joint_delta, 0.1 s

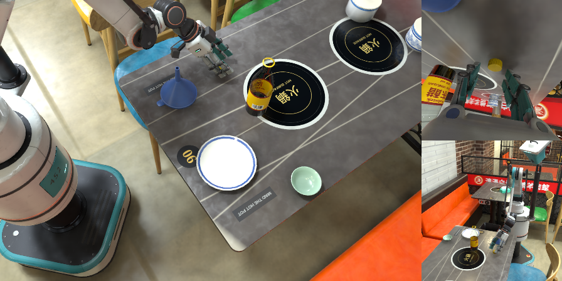R joints -46 40 153 -26 58 43, 569 423 40, 63 12 -77, -19 98 0, 60. Torso joints 5. Camera 625 -322 918, -5 46 -88, 98 18 4

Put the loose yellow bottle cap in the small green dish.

R501504503501500499500
